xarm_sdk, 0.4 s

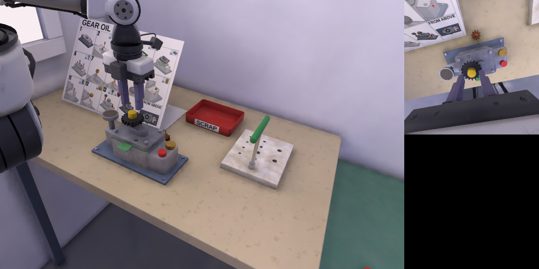R 593 83 170, 0 0 -100, 0 -100 0, 34. Base. Camera 124 -336 517, 74 34 -58, 46 -88 7
arm.set_servo_cartesian([593.3, 83.2, 170.4, 180.0, -0.3, -0.1])
arm.set_gripper_position(262)
base.move(0.0, 0.0, 0.0)

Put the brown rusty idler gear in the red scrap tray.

arm.set_servo_cartesian([636.5, 63.7, 176.1, 180.0, -0.2, -6.4])
arm.set_gripper_position(231)
